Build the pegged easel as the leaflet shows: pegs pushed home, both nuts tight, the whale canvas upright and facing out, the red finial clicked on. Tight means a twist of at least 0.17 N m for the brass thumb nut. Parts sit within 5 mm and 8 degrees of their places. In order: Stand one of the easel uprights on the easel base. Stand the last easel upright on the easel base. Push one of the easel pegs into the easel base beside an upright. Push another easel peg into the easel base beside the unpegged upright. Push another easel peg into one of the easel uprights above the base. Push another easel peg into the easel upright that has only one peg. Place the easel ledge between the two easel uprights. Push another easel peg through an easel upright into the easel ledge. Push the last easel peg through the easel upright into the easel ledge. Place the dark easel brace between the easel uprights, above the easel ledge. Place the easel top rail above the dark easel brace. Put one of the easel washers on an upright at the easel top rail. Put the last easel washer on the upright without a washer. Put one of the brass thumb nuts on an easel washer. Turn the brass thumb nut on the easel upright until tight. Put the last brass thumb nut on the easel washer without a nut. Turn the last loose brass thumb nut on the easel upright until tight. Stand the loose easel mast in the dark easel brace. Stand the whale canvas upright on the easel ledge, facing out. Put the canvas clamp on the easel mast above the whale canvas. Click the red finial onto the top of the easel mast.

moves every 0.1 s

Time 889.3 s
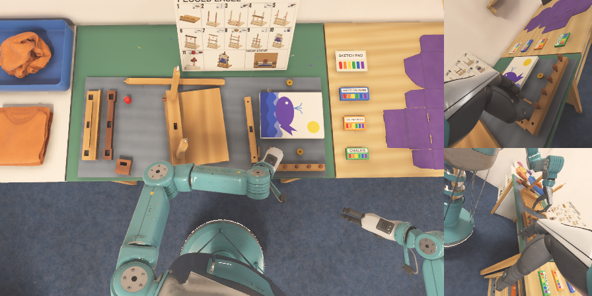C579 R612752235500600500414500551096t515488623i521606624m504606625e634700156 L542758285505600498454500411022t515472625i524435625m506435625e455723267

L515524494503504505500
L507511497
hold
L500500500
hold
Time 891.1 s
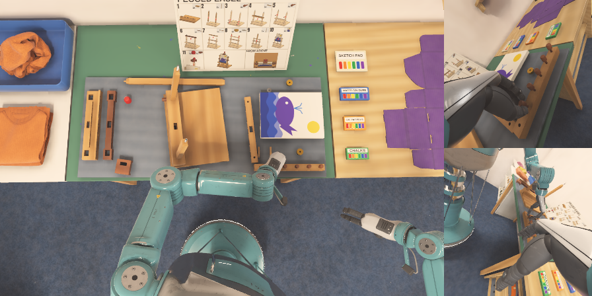C579 R612752235500600500414500551096t515488623i521606624m504606625e634700156 L545771284500600499450500413011t515466625i524440625m506441625e459727264

Lt500495500i500505500m500505500
Lt500499500i500501500m500505500
Lm500503500
Lt500494498i499503499m500501499
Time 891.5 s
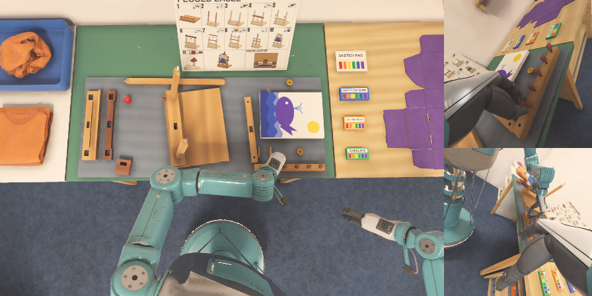C579 R612752235500600500414500551096t515488623i521606624m504606625e634700156 L545771284500600499450500413008t515466625i524442626m506445626e459726264

Lt501489496i499505498m500502498
Lt501490497
hold
Li499506499
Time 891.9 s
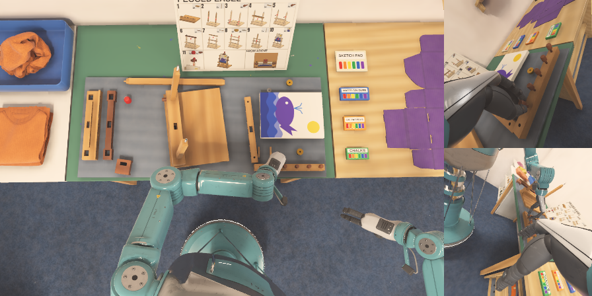C579 R612752235500600500414500551096t515488623i521606624m504606625e634700156 L545771284500600499450500413006t515464624i524442625m506444625e459727264

Lm500503499
hold
Li499506498
L500494500m500503498
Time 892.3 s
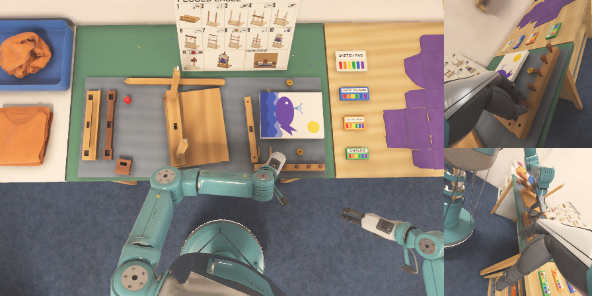C579 R612752235500600500414500551096t515488623i521606624m504606625e634700156 L545771284500600499450500413006t515464624i524442626m506444625e459727264

L500483500t501491497
L497471502499500497500e495489509
L491462506497499492500e483488511
L484456510495498488500i498506498e472489510
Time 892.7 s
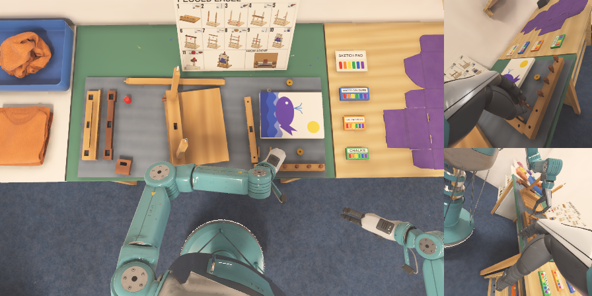C579 R612752235500600500414500551096t515488623i521606624m504606625e634700156 L543758286508600497451501413005t515463624i525442626m506444625e456723267

L479453513493497485500t501490497m500503499e466489508
L476451515493497484500i498507497m500504499
L474452516493497484500
L472454517493497485500t502490497
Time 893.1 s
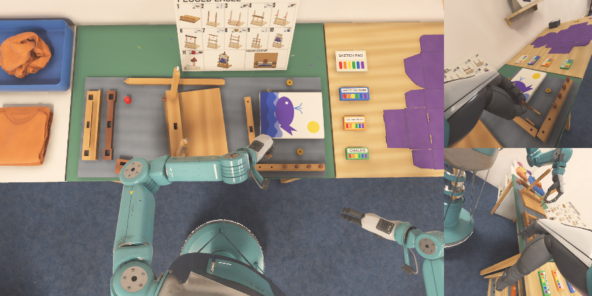C579 R612752235500600500414500551096t515488623i521606624m504606625e634700156 L534738292530595488455503411005t515464624i524442625m507445625e441719270

L471456518493496485500
L469458519494495485500
L466460519494495486500
L462463520494495486500
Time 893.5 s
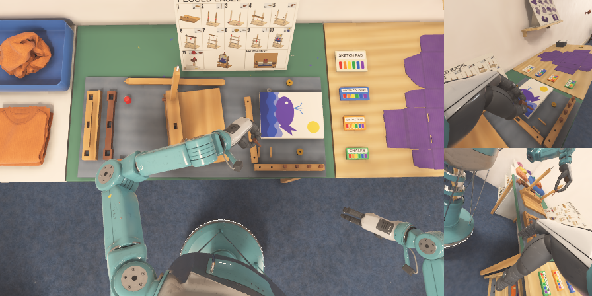C579 R612752235500600500414500551096t515488623i521606624m504606625e634700156 L523722298548586483461504408005t515464624i524442625m507445625e426714268

L460467521494495486500
L456472521494495487500e459487484
L453477521494494487500e458486480
L450485519494493487500
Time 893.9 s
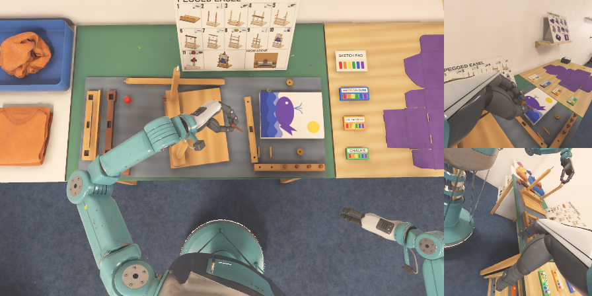C579 R612752235500600500414500551096t515488623i521606624m504606625e634700156 L503708308567572481470502405005t515464624i524442625m507445625e409709262

L447495517495493488500
L445505514495493488500
L446513510494493488500
L452519505494493489500e464476463
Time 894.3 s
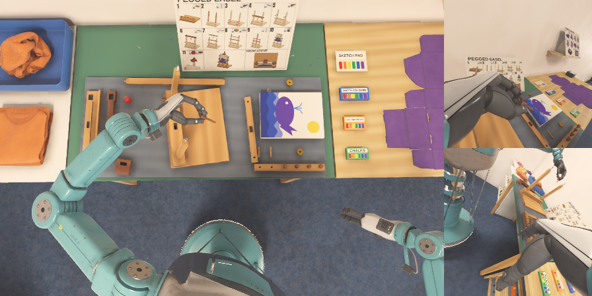C579 R612752235500600500414500551096t515488623i521606624m504606625e634700156 L481710313580557483480499402005t515464624i524442625m507445625e391703248

L461520501496494492500
L469521499496494494500e484492475
L471524497496494493500e494523473
L465532494495493491500e500545465
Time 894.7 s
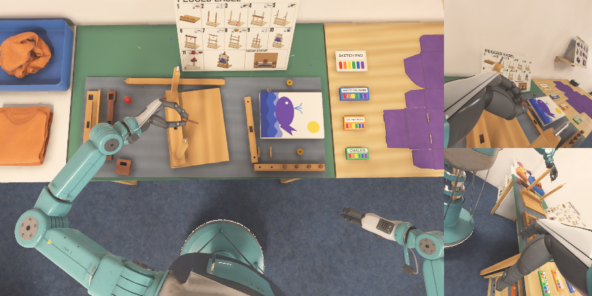C579 R613752235500600500414500551096t515488623i521606624m504606625e634700156 L468719313587547488489495401005t515464624i524442625m507445625e384701236

L460539490494492491500
L461542486494491491500
L464544483494491491500
L468545481494491492500
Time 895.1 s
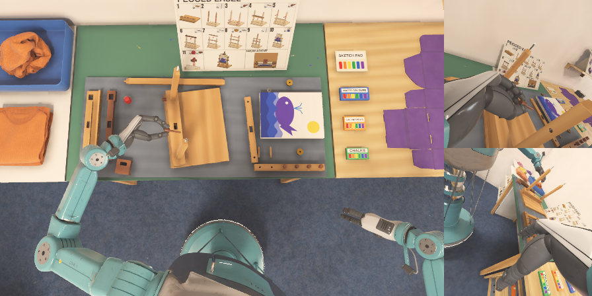C579 R612752235500600500414500551096t515488623i521606624m504606625e635700156 L452736308594534497501488401005t515464624i524442625m507445625e386720218

L471545480494490492500
L473546477494490492500
L475546475494490492500
L479546473495491493500
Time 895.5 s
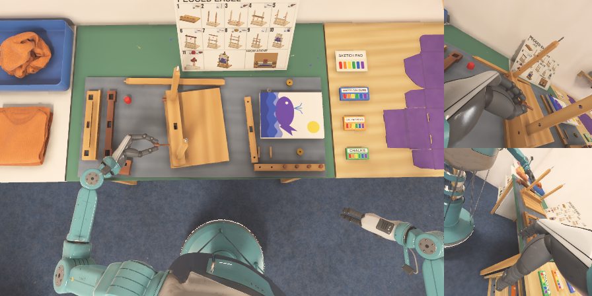C579 R612752235500600500414500551096t515488623i521606624m504606625e634700156 L441754298597523508514479403005t515464624i524442625m507445625e394731201

L485543473495493495500e519514471
L492536478497496497500e515509479
L499526484
L501514492
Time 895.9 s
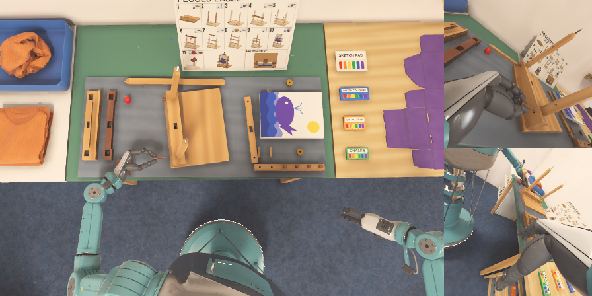C579 R612752235500600500414500551096t515488623i521606624m504606625e634700156 L438768290597520513518475405005t515464624i524442625m507445625e401736191

hold
hold
L505502501500497502500
L509503501501495503500
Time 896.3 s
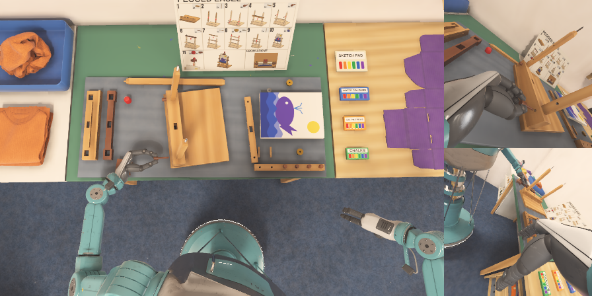C579 R612752235500600500414500551096t515488623i521606624m504606625e634700156 L439769290596521515520475405005t515464624i524442625m507445625e401736190

L507501500501496502500
L502500500
hold
hold
hold
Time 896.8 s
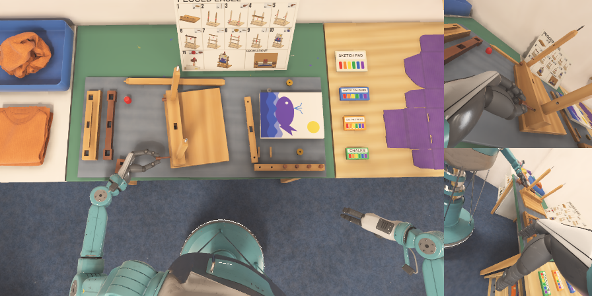C579 R612752235500600500414500551096t515488623i521606624m504606625e634700156 L440769290596522518523477406005t515464624i524442625m507445625e402737189

L502500500
L503500500
L504500501
L503500501
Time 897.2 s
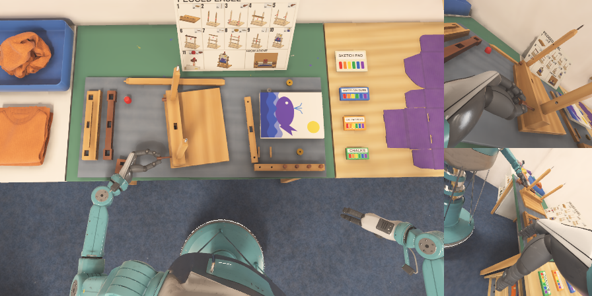C579 R612752235500600500414500551096t515488623i521606624m504606625e634700156 L441769291596522518523477406005t515464624i524442625m507445625e402737189

L503500500
L503500500
L503501500
hold
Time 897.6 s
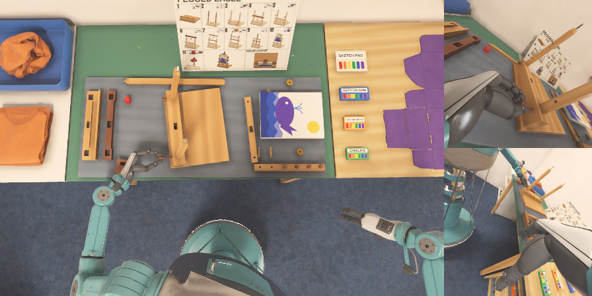C579 R612752235500600500414500551096t515488623i521606624m504606625e634700156 L442769291596522518523476406005t515464624i524442625m507445625e403737189

L500500500
hold
hold
Lt503490497i498509497m499500500
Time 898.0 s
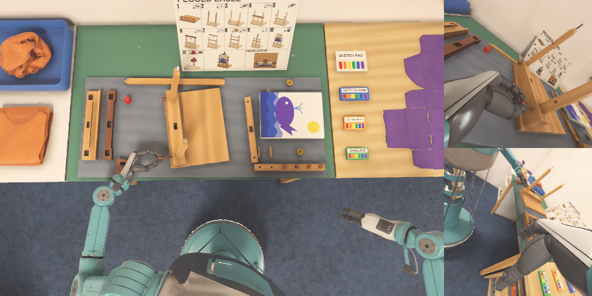C579 R612752235500600500414500551096t515488623i521606624m504606625e634700156 L442769291596522518523477406004t515463624i524441626m506448624e403737189

hold
L502501500
L507502501
L512503503
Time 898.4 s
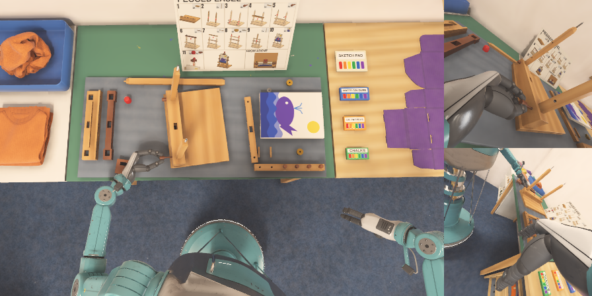C579 R612752235500600500414500551096t515488623i521606624m504606625e634700156 L444769291596522518523477406004t515463624i524441626m505447624e403737189

L514504503t503494499i498508498m501497501
L514504502
L513503502
L511503502t502493498m501500500
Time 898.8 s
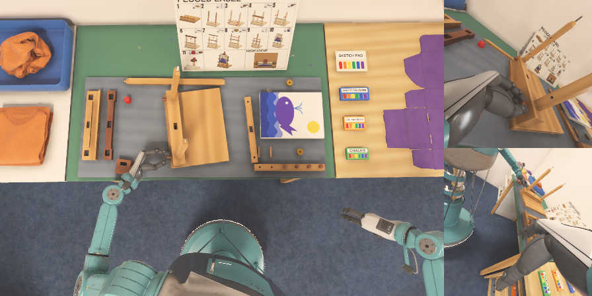C579 R612752235500600500414500551096t515488623i521606624m504606625e634700156 L450771292596522518523477406006t515464625i524442626m506445625e404739190

L506502502
L502501501
Lt502491497m499501499
Lt502490497i499507497m499502499
Lt502491497i499506497
Lt501496499i500502499m501500500
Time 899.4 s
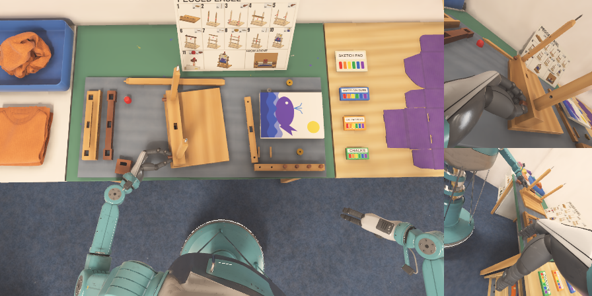C579 R612752235500600500414500551096t515488623i521606624m504606625e634700156 L451771292596522518523477406005t515464625i524442626m506446624e405739190

Lt500501500i500500501m501499500
Lt500502500i500499500m501498500
Lt500502500i499498500m500497500
Lt500503500i499497499m500496500
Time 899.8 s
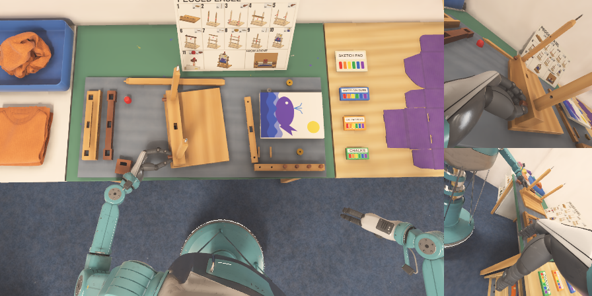C579 R612752235500600500414500551096t515488623i521606624m504606625e634700156 L451771292596522518523477406008t515466624i524441626m507444624e405739191

Lt500505500i499495500m500494501
Lt500509500i500494500m500492501
Lt500509500
Lt500509501
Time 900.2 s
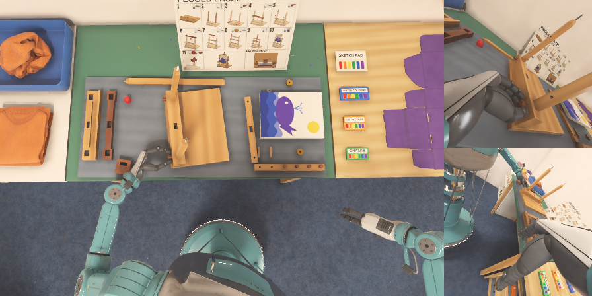C579 R612752235500600500414500551096t515488623i521606624m504606625e634700156 L451771292596522518523477406020t515470624i523435626m507436625e405739191

L501500499t500507501
L491498497500501500500
L480495494500503500500i500501500
L473489488499508502500t500499500
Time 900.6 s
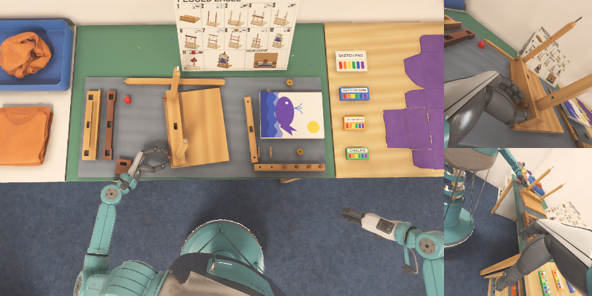C579 R612752235500600500414500551096t515488623i521606624m504606625e634700156 L448771292596522517522477405027t515476625i523434626m507435625e404738190

L475483482499514504500t500496500m499500500
L490480475500518506500
L509480470500519507500t500497500
L528483470500519508500
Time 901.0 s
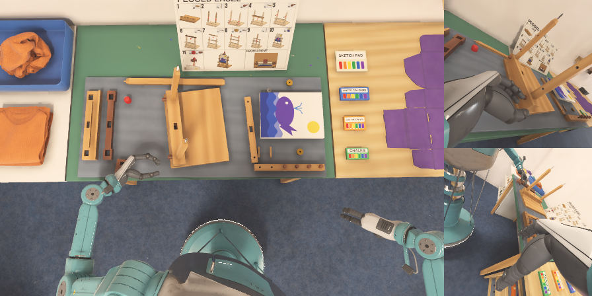C579 R612752235500600500414500551096t515488623i521606624m504606625e634700156 L443763281595530494501477403023t515473625i523435626m506435625e395730189

L539487474501518508500e484482504
L547490480502517508500e485485514
L552492485502517510500e486489525
L557494490503516511500e488492538
